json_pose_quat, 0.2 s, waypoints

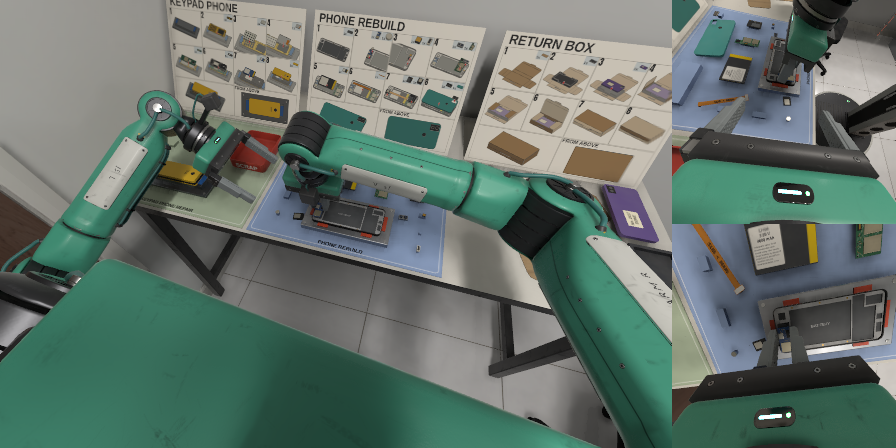R 492 201 42, 21 2 -98, 7 -100 0, 18. L 475 328 99, 7 -81 -58, -100 -8 -1, 110. Base. Camera 123 28 534, 54 20 -81, 34 -94 0
{"right": {"position": [0.492, 0.201, 0.042], "rotation": [0.005, -0.994, -0.036, -0.106], "gripper": 0.018}, "left": {"position": [0.475, 0.328, 0.099], "rotation": [0.308, 0.652, -0.602, 0.342], "gripper": 0.110}, "base": [0.000, 0.000, 0.000]}

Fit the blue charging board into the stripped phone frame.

{"right": {"position": [0.496, 0.201, 0.035], "rotation": [0.005, -0.993, -0.041, -0.106], "gripper": 0.016}}
